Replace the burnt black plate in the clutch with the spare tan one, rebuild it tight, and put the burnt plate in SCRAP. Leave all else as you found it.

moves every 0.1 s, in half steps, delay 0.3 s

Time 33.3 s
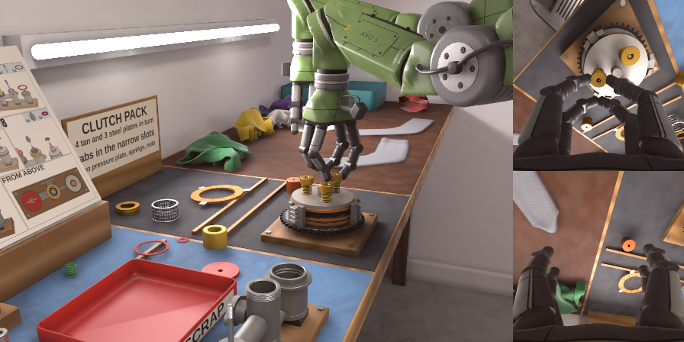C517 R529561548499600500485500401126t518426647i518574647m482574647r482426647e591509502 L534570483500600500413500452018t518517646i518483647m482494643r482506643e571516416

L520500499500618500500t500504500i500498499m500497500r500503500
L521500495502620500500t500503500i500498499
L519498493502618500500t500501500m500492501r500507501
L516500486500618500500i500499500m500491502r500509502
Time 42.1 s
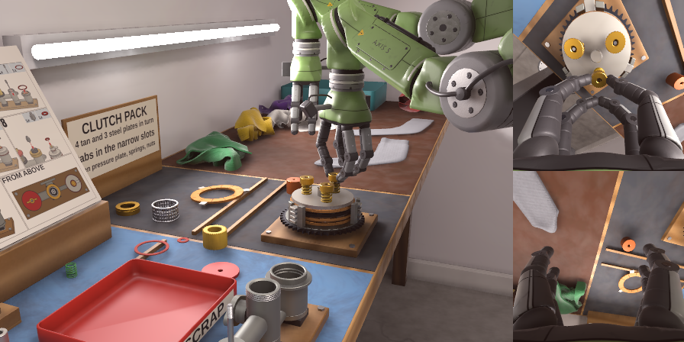C517 R529561548499600500485500401126t518426647i518574647m482574647r482426647e591508502 L540570481500600500446500584018t518517646i518484646m482494643r482506643e574523413

Re496504501 L484496502500382500500e491486507
L482496497500382500500e493486503
L483496493500386500500t501486494i500519492m500509495r500491495
L489498492500414500500t500494498i500508497m500504498r500496498
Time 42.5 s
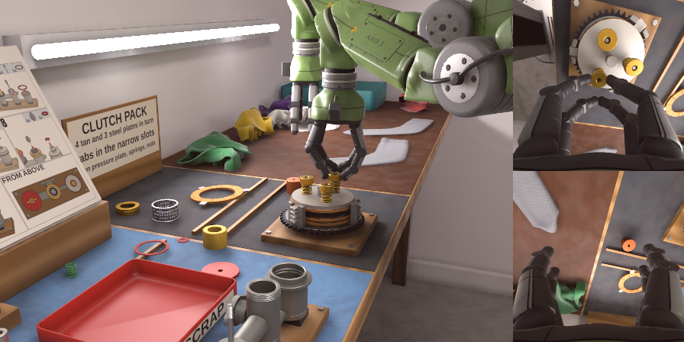C517 R529561548499600500485500401126t518426647i518574647m482574647r482426647e591508502 L537570483500600500401500515018t518517646i518483646m482494643r482506643e572519415

L495498493500456500500t500501500i500501500m500499500r500501500
L504498499500520500500t500501500i500499500
L514498502500578502500t500502500i500499500m500498500r500502500
L518500501500612500500t500502500i500499499m500498500r500502500
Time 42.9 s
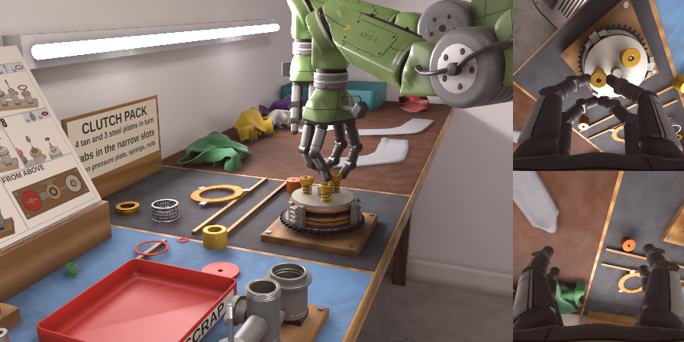C517 R529561548499600500485500401126t518426647i518574647m482574647r482426647e591508502 L534570482501600500415501448019t518517646i518482646m482494643r482506643e571516416

L520500499500620500500t500504500i500498499m500497500r500503500
L519500495500618500500
L518498490500616500500t500501500m500492502r500508502
L516498488500618500500i500500501m500491503r500509503
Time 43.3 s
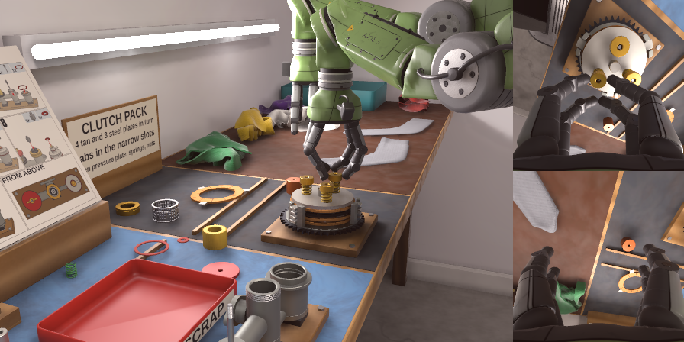C517 R529561548499600500485500401126t518426647i518574647m482574647r482426647e591508502 L536569483500600500400500501024t518520646i518480646m482492643r482509643e572518416

L514500486500618500500i500500501m500491503r500509503
L513500482500618500500m500494502r500506502
L509500481500618500500t500499500i500501500m500500501r500500501
L503500480500618500500t500495500i500505500m500504500r500496500
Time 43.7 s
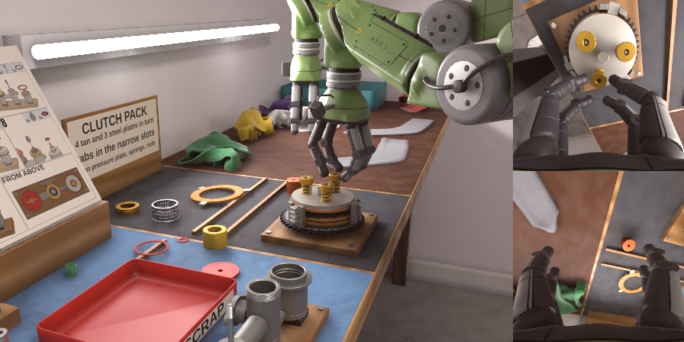C517 R529561548499600500485500401126t518426647i518574647m482574647r482426647e591508502 L539569481500600500435500576028t518522646i518478646m482484645r482517645e573521414

L499498480500614500500i500505500m500505500r500495500
L498498486500584500500t500495500i500505500r500496500
Re500498500 L499500492500542500500t500497499i500504499m500503499r500497499e498514502
L502498500500480500500t500491496i500513495m500511495r500489495
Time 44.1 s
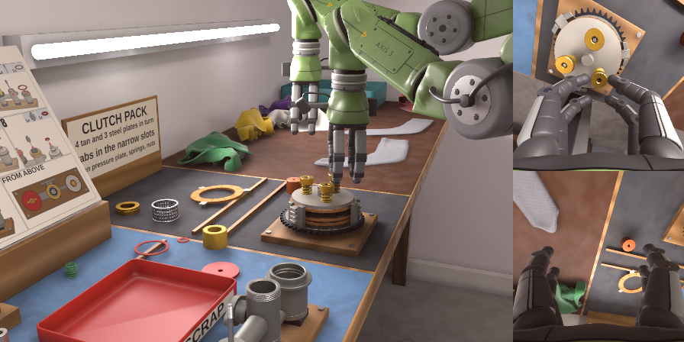C517 R529561548499600500485500401126t518426647i518574647m482574647r482426647e591508502 L541569478499600500513500599022t518519647i518481647m482483646r482517646e575525411

L505498509500422500500t500486493i500521490m500519491r500482491
L504498515500390500500t500484494i500522490m500518492r500482492
L500496516500382500500t500484493i500522490
L496496516500382500500
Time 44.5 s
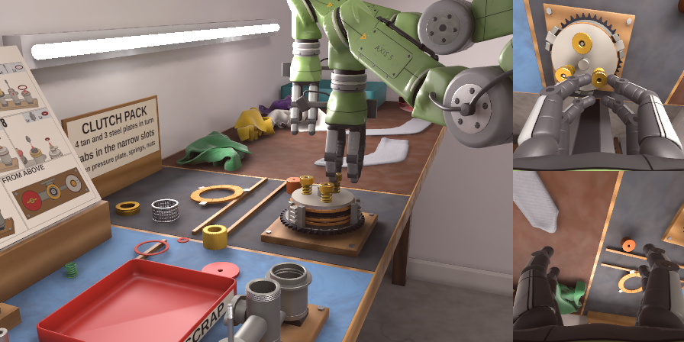C517 R529561548499600500485500401126t518426647i518574647m482574647r482426647e591508502 L541569477500600500526500597019t518518646i518483646m482491644r482509644e575528411

L492496513500382500500
L488496510502382500500
L487496508502382502500
L485496504500382502500e492484511
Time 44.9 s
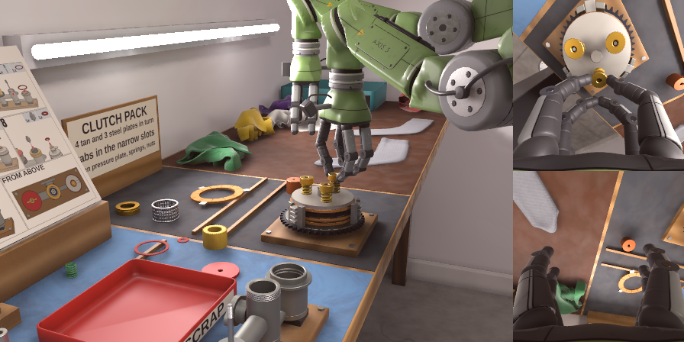C517 R529561548499600500485500401126t518426647i518574647m482574647r482426647e591508502 L540569481500600499446501584018t518517646i518484646m482494642r482506642e574523413

Re496504501 L484496502500384500500e491484509
L482496497500382500500e493486505
L483494493500384500500
L489496492500416500500
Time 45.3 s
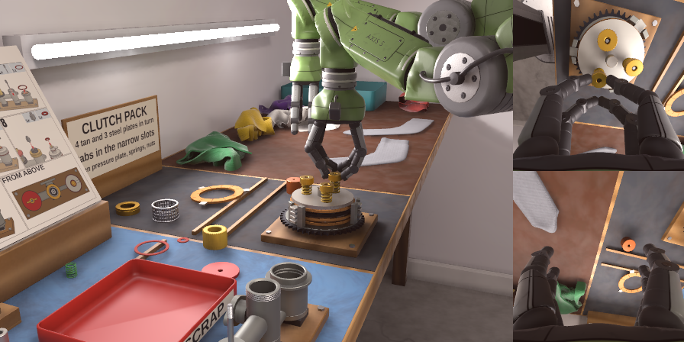C517 R529561548499600500485500401126t518426647i518574647m482574647r482426647e591508502 L537569483500600500401500515017t518517646i518484646m482494642r482506642e572519415

L495496493500454500500
L499498496500482500500
L500498498
hold
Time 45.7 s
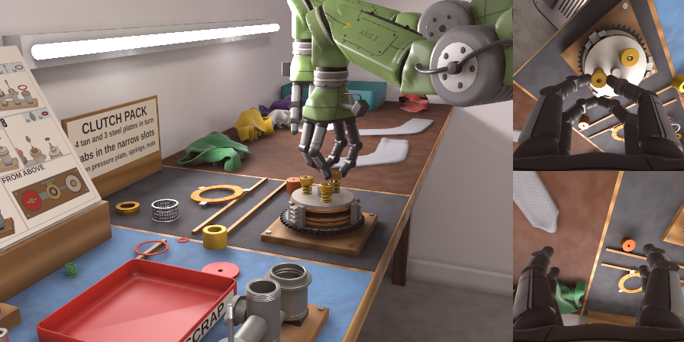C517 R529561548499600500485500401126t518426647i518574647m482574647r482426647e591508502 L534569482501600500414500448017t518517646i518483646m482494642r482506642e571516416

hold
L500486500500506502500
L497476506500514502500t501486495i500520492m500510496r500491496
L490480515500536500500t501487495i499519492m500509496
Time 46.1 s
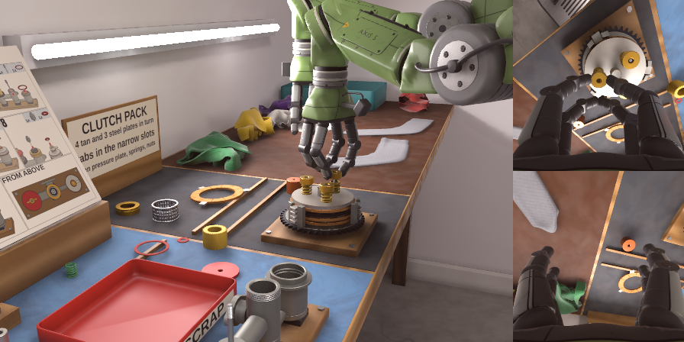C517 R529561548499600500485500401126t518426647i518574647m482574647r482426647e591508502 L534569482501600500417500444017t518517646i518484646m482494642r482506642e571516416

L482494524500554498500i499518493m500508497r500492497
L478504527500560500500t500488496m500507497
L480514523500554500500r500493497
L490528513502534500500i500517494
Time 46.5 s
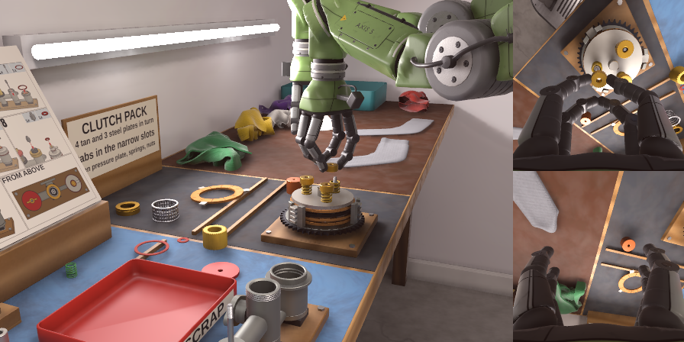C517 R529561548499600500485500401126t518426647i518574647m482574647r482426647e591508502 L532565485500600500408500460018t519517646i518484646m482494643r482506643e570514418

L497540504m500507497
L503536496
L503526496500500502500
L503514496
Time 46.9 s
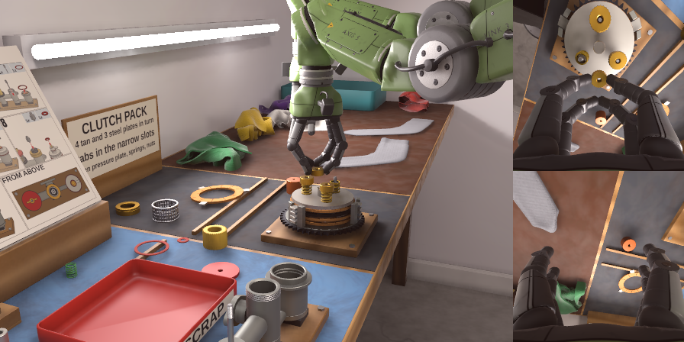C517 R529561548499600500485500401126t518426647i518574647m482574647r482426647e591508502 L529570489501600500400501490018t518517646i518483646m482494643r482506643e567516423

hold
hold
hold
Lt500491497i500513495m500505498r500495498
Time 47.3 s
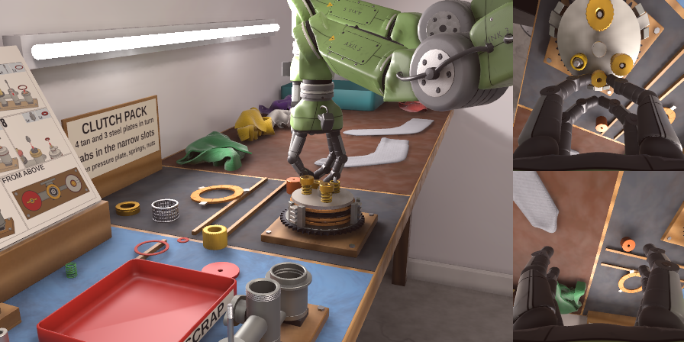C517 R529561548499600500485500401126t518426647i518574647m482574647r482426647e591508502 L529575489500600499400500491018t518517646i518483646m482494643r482506643e567518423

Lt500497499i500504499m500502499r500498499
Lt500501500i500499500m500499500r500501500
Lt500501500i500499500m500499500r500501500
Lt500502500i500499500m500498500r500502500
Lt500502500i500498500m500498500r500502500
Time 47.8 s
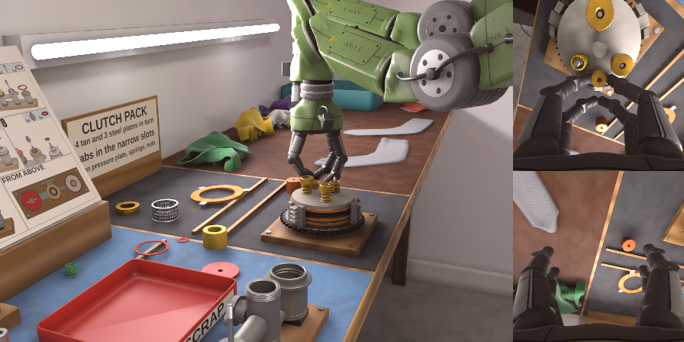C517 R529561548499600500485500401126t518426647i518574647m482574647r482426647e591508502 L529575489500600499400500491020t518518647i518482647m482493643r482506643e567518422

Lt500505500i500495500m500492501r500508501
Lt500506500i500494500m500487502r500513502
Lt500503499m500487502r500513502
Lt500501500m500491502r500510502
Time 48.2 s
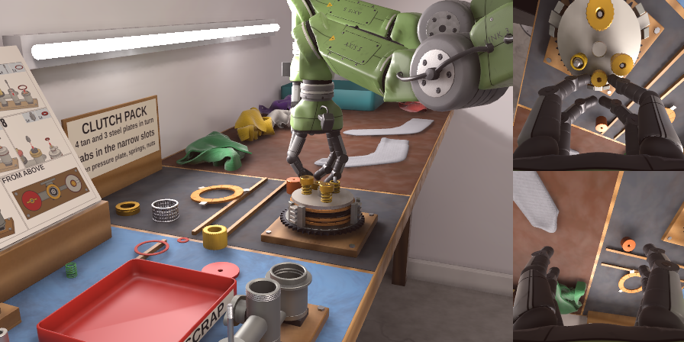C517 R529561548499600500485500401126t518426647i518574647m482574647r482426647e591508502 L529575489500600499400500491026t518522647i518479647m482490644r482510644e567518422

Lm500494501
hold
L502496498
L502484498r500501500
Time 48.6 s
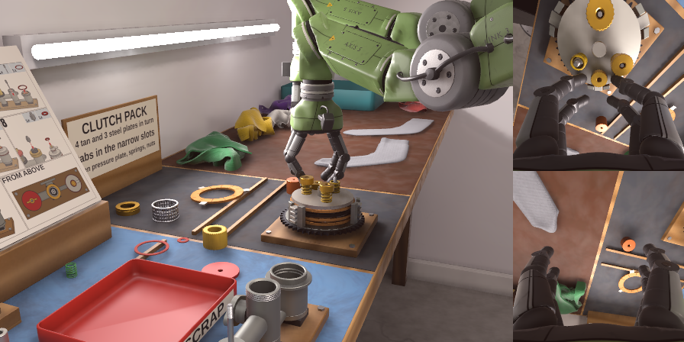C517 R529561548499600500485500401126t518426647i518574647m482574647r482426647e591508502 L529575489500600499400500491034t518525647i518475647m482478646r482523646e567518422

L501468496500502500500
L497456492500512500500
L494454483500526500500
L490468474500544500500
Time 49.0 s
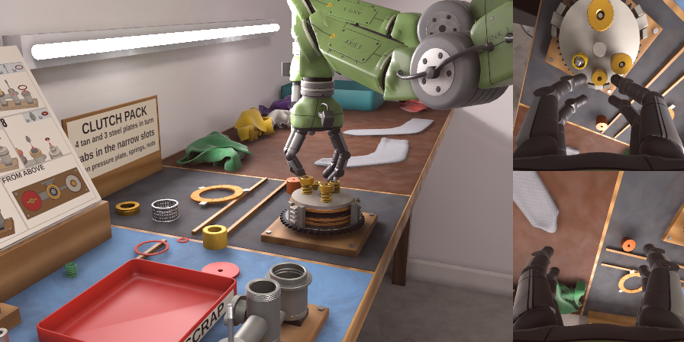C517 R529561548499600500485500401126t518426647i518574647m482574647r482426647e591508502 L529573489500600500400500491034t518525647i518475647m482475646r482524646e567518422

L486490468500556500500
L486506470500552500500
L492514475500542500500t500497499i500504499m500502500r500498500
L496520485500524500500t500494499i500506499m500508500r500492500
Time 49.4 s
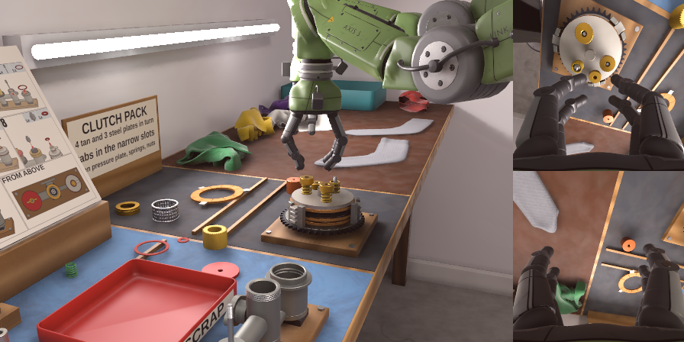C517 R529561548499600500485500401126t518426647i518574647m482574647r482426647e591508502 L527566485500600500401500514034t518525647i518475647m482475646r482525646e567516421

L499522494t500495500m500510500r500490500
L500516498t500496500i500504500m500504500r500495500
Lt500496500i500504500m500504500r500496500
L502500498500500500500t500495500i500499500
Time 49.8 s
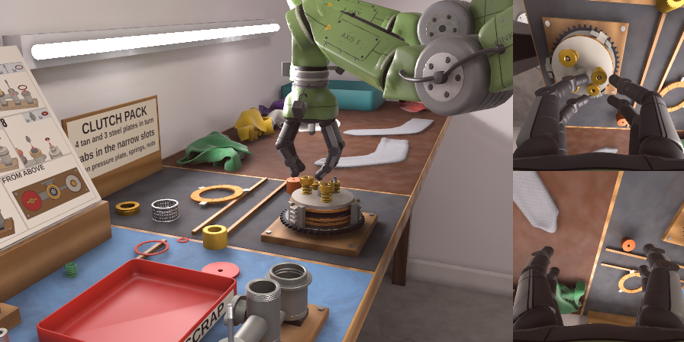C517 R529561548499600500485500401126t518426647i518574647m482574647r482426647e591508502 L525569481500600500408500538026t518521646i518479646m482479646r482521647e567519418

Lt500496498i500508497m500507497r500492497
Lt500490496i500517494m500515494r500485494
Lt500485493i500523490m500520490r500479490
L500498498500492500500t500483493i500526489m500519491r500482491
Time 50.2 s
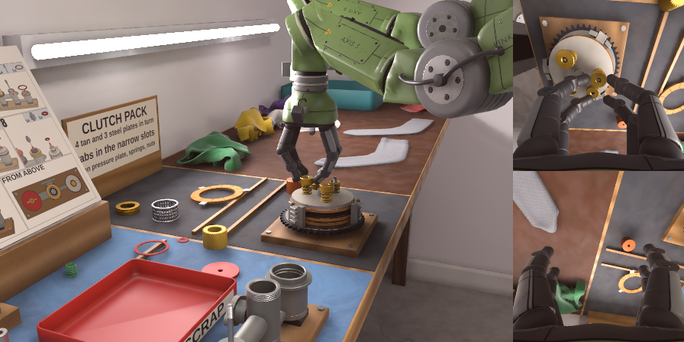C517 R529561548499600500485500401126t518426647i518574647m482574647r482426647e591508502 L525570482500600500408500538022t518518647i518480647m482485646r482515646e567520418

L494498499500452500500t500480490i500529486m500518490r500482489
L488498500500408500500t500479490m500519490r500481489
L484498498500386500500t500482492i500526488m500516492r500484491e491488505
L484498496500382500500t500481492i500527487m500517491r500483491e492492503
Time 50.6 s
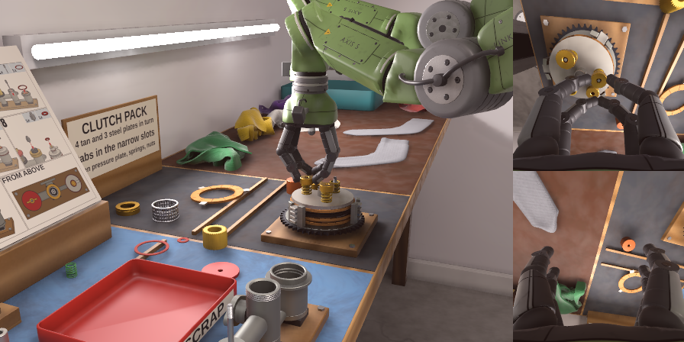C517 R529561548499600500485500401126t518426647i518574647m482574647r482426647e591508502 L525571481500600500406500533019t519517646i518483646m482494642r482505642e567520418

Re500500500 L485498492500380500500e494488499
L488498486500380502500
L490498482500380502500t501480490i500528486m500519489r500481489
L493498481500378500500
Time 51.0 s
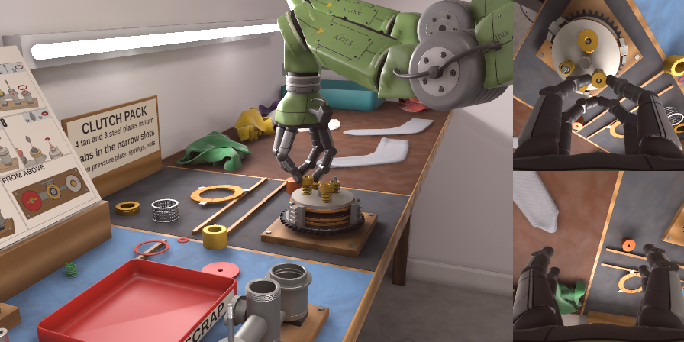C517 R529561548499600500485500401126t518426647i518574647m482574647r482426647e591508502 L521570481501600500411500455017t518517646i518484645m482495642r482505642e566517419

L497498479500380500500
L501498478500380500500
L505498479500380500500
L509498481500380500500
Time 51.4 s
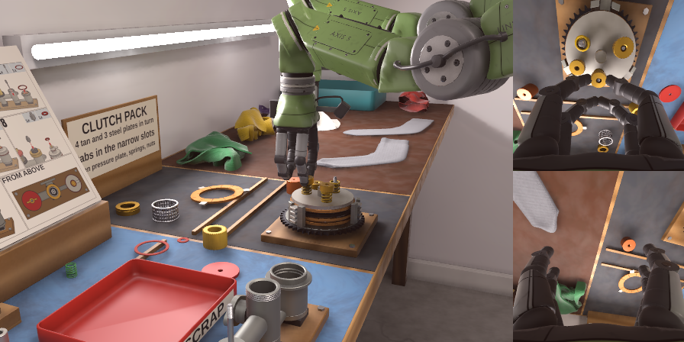C517 R529561548499600500485500401126t518426647i518574647m482574647r482426647e591508502 L519570478500600500476500403017t518516645i518483645m482495642r482505642e566514417

L512498484500380500500
L514498486500386500500t500485494i500522490m500514493r500486492
L512498490500422500500t500495499i500508498m500505498r500495498
Lt500501500i500499500m500499500r500501500
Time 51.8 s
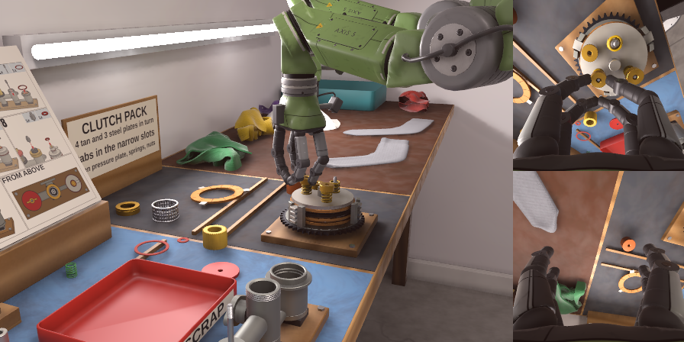C517 R529561548499600500485500401126t518426647i518574647m482574647r482426647e591508502 L520570475500600500558500419017t518516645i518483645m482495642r482505642e567511414

L498500502500534500500t500501500m500499500r500501500
L491500507500588500500t500502500i500499500m500499500r500501500e490516513
L490498511500614500500t500502500i500499500m500498500r500502500
L492498515500620500500t500502500i500499500
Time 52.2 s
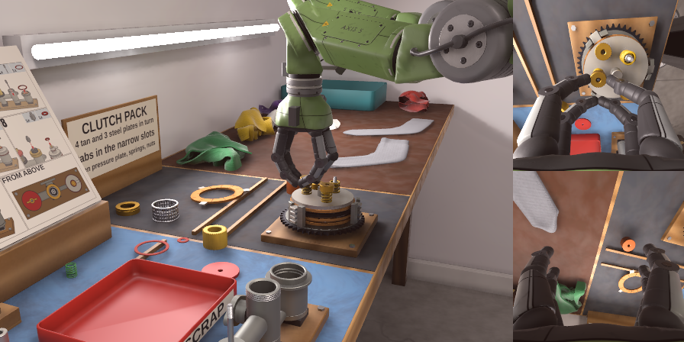C517 R529561548499600500485500401126t518426647i518574647m482574647r482426647e591508502 L521570473500600500587500450021t518518646i518481646m482493643r482507643e569508412

L496498516500620500500t500502499i500499499
L500500516500620500500t500501500i500499500m500494501r500506501
L506498515500620500500m500491502r500510502
L508498515500620500500m500490503r500510503
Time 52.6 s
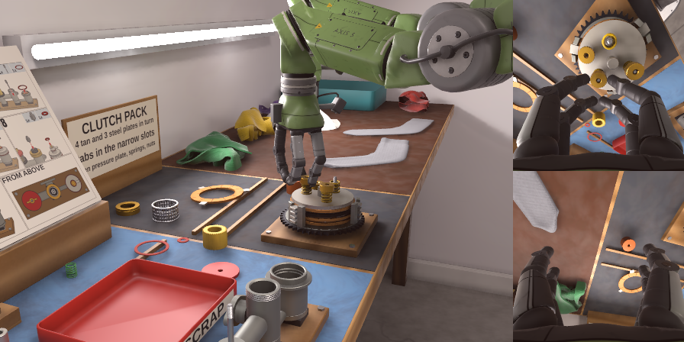C517 R529561548499600500485500401126t518426647i518574647m482574647r482426647e591509502 L519570476500600500524500403025t518520646i518480646m482491643r482509643e567511415

L510498514502620500500t500501501m500492503r500508503
L513500510502620500500
L517500507500620500500m500497501
L520498505500620500500t500498500i500502500m500502500r500497500
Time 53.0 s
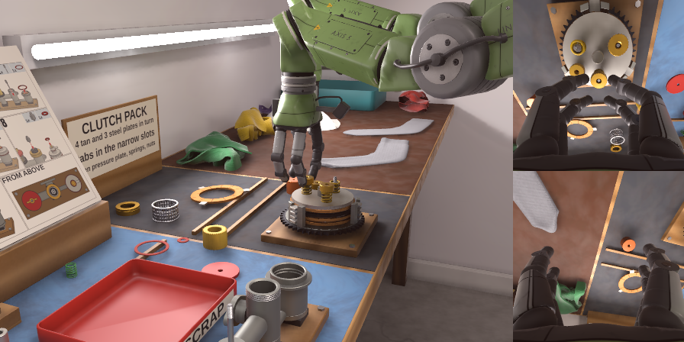C517 R529561548499600500485500401126t518426647i518574647m482574647r482426647e591509502 L520570480500600499442500418026t518521646i518478646m482482645r482518645e566514418

L520498501500620500500t500495500i500504501m500505500r500495500
L519498497500612500500r500495500
L513500496500578500500t501500500i500505500m500505500r500496500
Lt500495498i500506498m500505498r500494498
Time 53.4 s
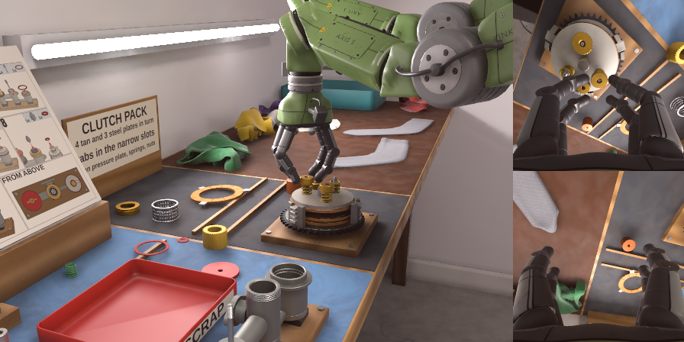C517 R529561548499600500485500401126t518426647i518574647m482574647r482426647e591509502 L523570482500600500400500491025t518521647i518479646m482480647r482519647e566517419

Re498498500 L496500499500466500500t500486494i500518492m500516492r500483492e495506503
L488498500500412500500t500482493i500522490m500520490r500479490
L484498498500384500500t500489496i500513495m500507497r500493497
L483498493500380500500t500488496i500516494m500506498r500494498
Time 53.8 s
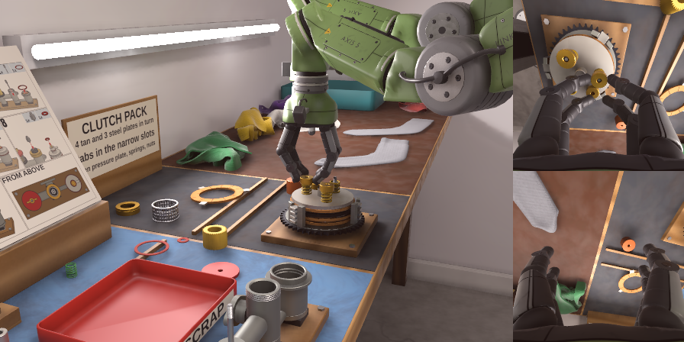C517 R529561548499600500485500401126t518426647i518574647m482574647r482426647e591509502 L525570481500600499406500533020t518519647i518483647m482487645r482513646e567519418

L485496490500380500500t500486494i500520491m500509496r500491495
L488496486500380502500t500483493i500523489m500513494r500488493
L490498484500380502500t500481492i500526488m500515493r500485492
L493498481500380500500t500479490i500528485m500518490r500483490
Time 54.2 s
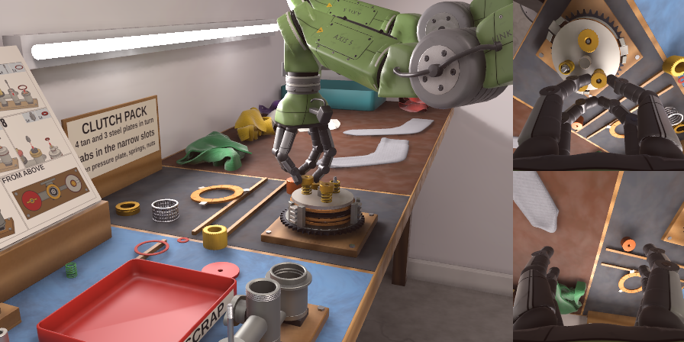C517 R529561548499600500485500401126t518426647i518574647m482574647r482426647e591509502 L521571481501600500411500455018t518517646i518483646m482493642r482505643e566517419

L497498479502380500500t500478490i500530485m500519490r500481490e502490488
L499498480500380500500t500479490e506492487
L503496480500380500500e506492487
L507498481500380500500
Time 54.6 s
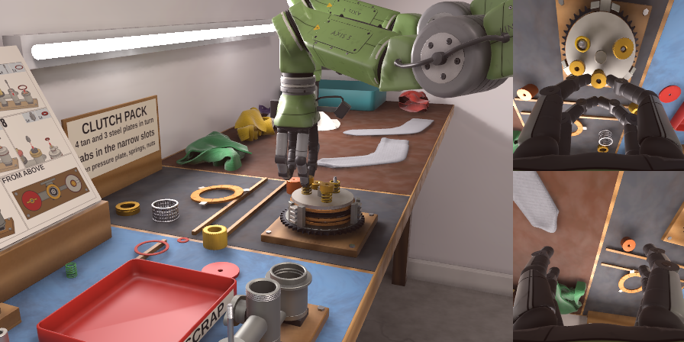C517 R529561548499600500485500401126t518426647i518574647m482574647r482426647e591509502 L519571478500600500476500403018t518517646i518483646m482494642r482505642e566513417

L511498481500380500500i500529485m500517490r500482490
L512496484500388500500t500485494i500522490m500513493r500487493
L510498489500422500500t500495498i500508497m500505498r500495498
L507498493500460500500t500501500i500499500m500499500r500501500
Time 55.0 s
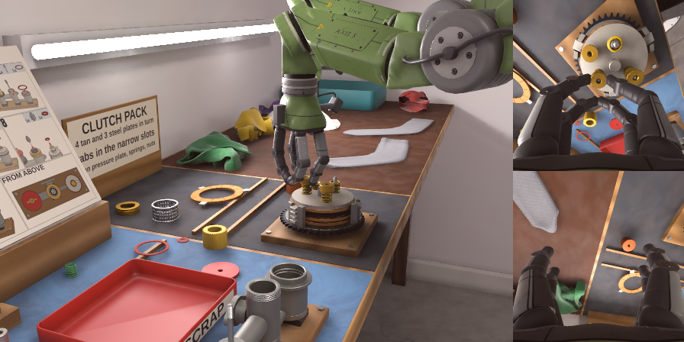C517 R529561548499600500485500401126t518426647i518574647m482574647r482426647e591508502 L520570475500600500558500419017t518517646i518483646m482494642r482505642e567511414

L505498497500486500500t500501500m500499500r500501500
Lt500502500i500499500m500499500r500501500
L500498498t500502500i500499500m500498500r500502500
Lt500503500i500497500m500497500r500503500
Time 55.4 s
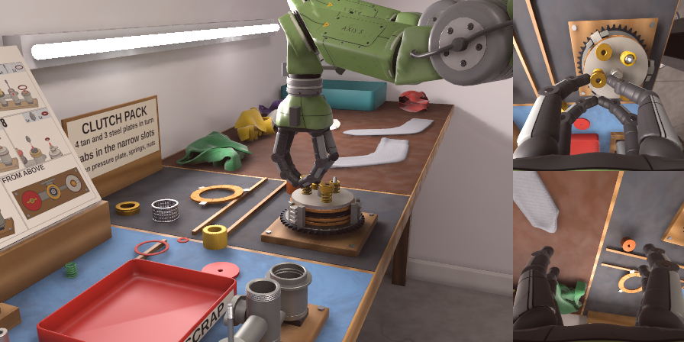C517 R529561548499600500485500401126t518426647i518574647m482574647r482426647e591508502 L522570473500600500589500455021t518518646i518481646m482493643r482506643e569509412

Lt500502500
L498498500500530500500t500501500i500499500m500494501r500507501
L493498505500576500500m500492502r500509502
L490500511500608500500m500491503r500509503
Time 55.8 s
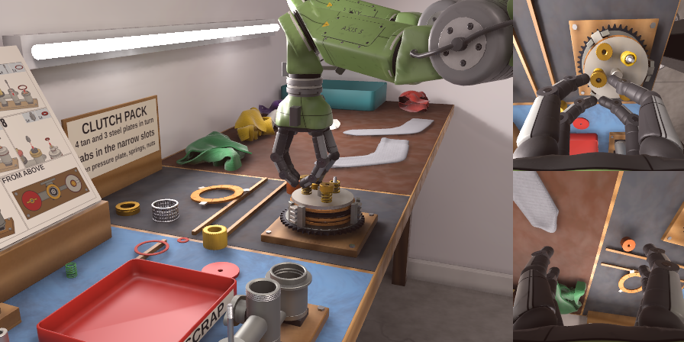C517 R529561548499600500485500401126t518426647i518574647m482574647r482426647e591508502 L521570473500600500589500455026t518521646i518479646m482490643r482509643e569509412

L490500513500618500500m500493502r500507502
L494498515500620500500r500505501
L498498516500620500500m500497501r500503501
L504498517500620500500
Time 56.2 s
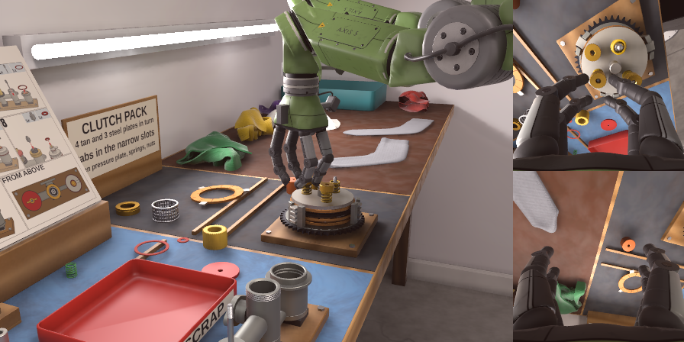C517 R529561548499600500485500401126t518426647i518574647m482574647r482426647e591508502 L520570475500600500552500415027t518522646i518478647m482482645r482518646e568510414

L506498515500620500500
Re498498502 L510498514502618500500e497522510
Re495504503 L512500512500620500500
L515500508500620500500
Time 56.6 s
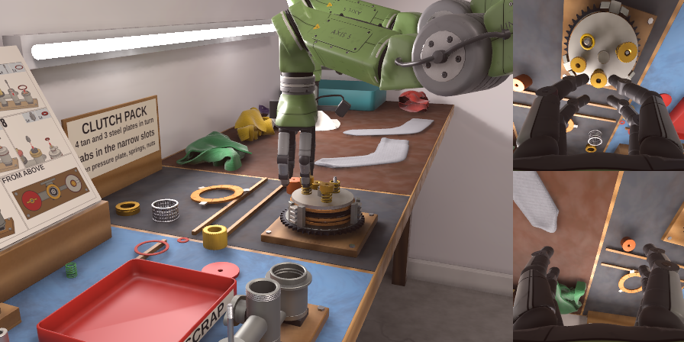C517 R529561548499600500485500401126t518426647i518574647m482574647r482426647e591508502 L519570479500600500469500405027t518522646i518478646m482478646r482522647e566513417

L517498507500618500500m500501500r500499500
L520498501500618500500t500496500i500505500m500505500r500495500
L520498499500618500500r500495500
L517500496500594500500t500496500i500505500m500505500r500495500
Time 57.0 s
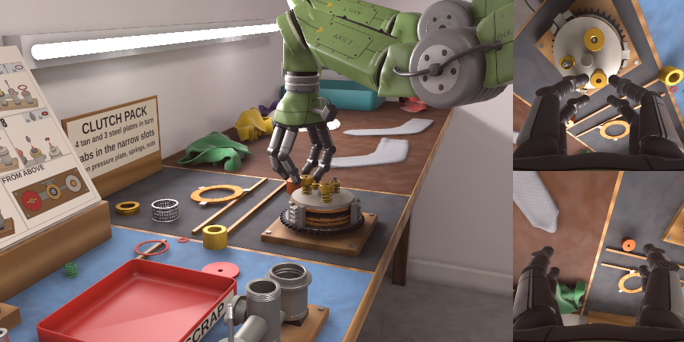C517 R529561548499600500485500401126t518426647i518574647m482574647r482426647e591508502 L522570481500600500408500462027t518522646i518478646m482478647r482522647e566517419

L508500497500554500500t500499500i500501500m500501500r500498500
L501500496500492500500t500493497i500510496m500509496r500491496
L490498499500430500500t500487494i500519492m500517492r500483492
L484498498500394500500t500483493i500523490m500520491r500480490
